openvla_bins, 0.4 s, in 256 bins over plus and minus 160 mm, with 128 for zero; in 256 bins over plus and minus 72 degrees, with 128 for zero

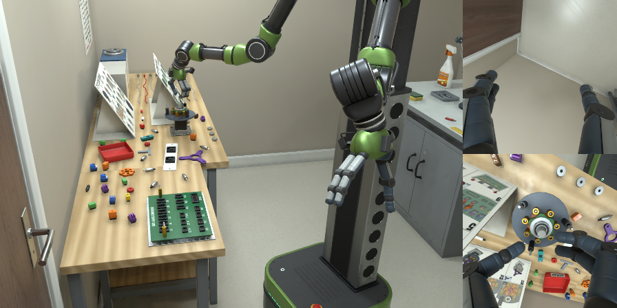R -244 -267 2112, -1 90 43, 63 34 -70, 41, tips 0 -30 129, 12 29 130, -12 29 130. L 260 94 892, -16 99 -3, 87 15 47, 126, tips 0 75 145, 12 -74 147, -12 -74 147. Base. Camera 1654, 1 -90 -43

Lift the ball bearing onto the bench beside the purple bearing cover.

128 137 132 128 143 135 75 128 130 127 128 127 128 128 126 128 128 128 128 128 128 128 255 128 128 128 128 128 128 128 128 128 128 128 128
